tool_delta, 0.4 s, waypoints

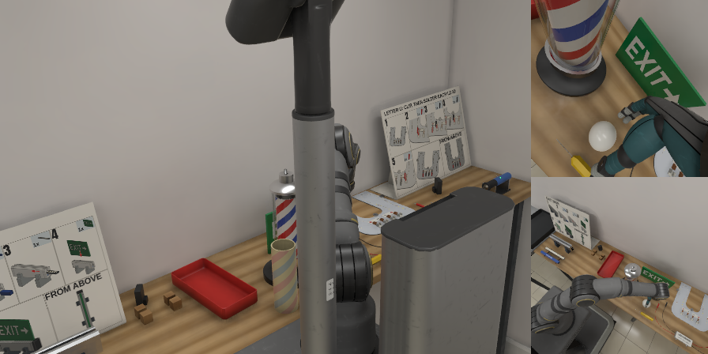R 164 738 1360, 32 88 -36, -58 48 65, 74, tips 12 -4 105, 17 83 106, 3 83 105. Base. Camera 831, -2 39 92, 100 6 0

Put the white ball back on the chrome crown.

R496522546500500500501t500500500i500500500m500500500 B500500500
